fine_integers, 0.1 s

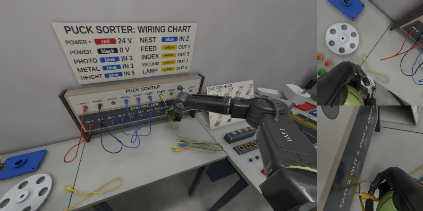R 618 -245 127, 52 55 -65, 1 -77 -64, 1, tips 17 35 106, 20 56 108, 6 45 62, -10 43 56, -22 42 50. L 348 299 327, -4 -87 -49, -37 -44 82, 14, tips 17 -26 106, 17 -68 108, 7 -44 74, -10 -40 66, -21 -39 59. Base. Head -17 36. Camera 106 -25 610, 77 -24 -59, -29 -96 0
61825,-24530,12689,-23656,2335,-6717,88,1733,3462,10601,1970,5580,10787,641,4519,6187,-1001,4340,5556,-2216,4179,5008,34839,29895,32679,20440,-4220,1870,1409,1707,-2645,10650,1725,-6751,10797,659,-4357,7373,-959,-4015,6593,-2114,-3920,5931,0,0,0,-2973,6267

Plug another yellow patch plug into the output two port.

62095,-24624,12584,-23658,2337,-6715,0,1812,4199,10191,2060,4769,10283,639,4521,6177,-968,4279,5593,-2188,4180,4995,34858,29907,32671,20442,-4216,1864,1412,1714,-2642,10598,1718,-6779,10817,660,-4359,7384,-966,-4034,6528,-2083,-3903,5887,-5,0,-1,-2966,6267
